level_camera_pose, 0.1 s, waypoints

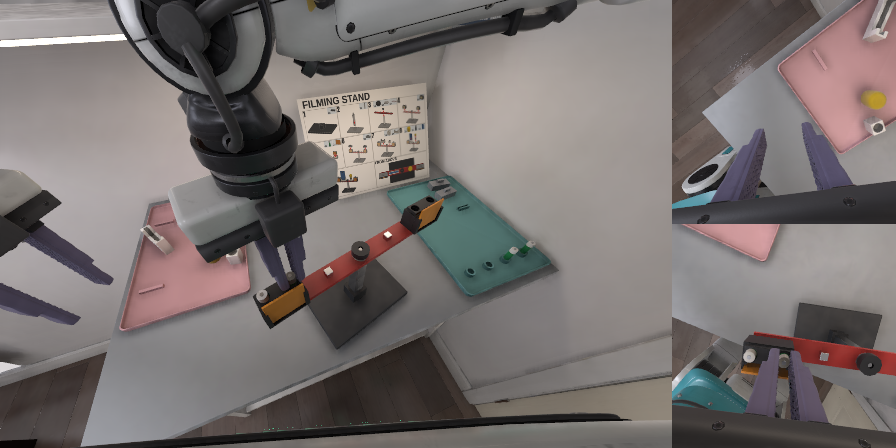R -63 272 153, 0 100 1, 81 0 58, 13. L -352 297 133, 0 100 0, 14 0 99, 45. Base. Head -3 48. Camera 1354, 0 74 67, 100 0 0
R484568288500600501581500558013 L412574283500600500514500599045 B500500500 E500500

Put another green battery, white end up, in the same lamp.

R484569288500600500582500558008 L412574284 E498500
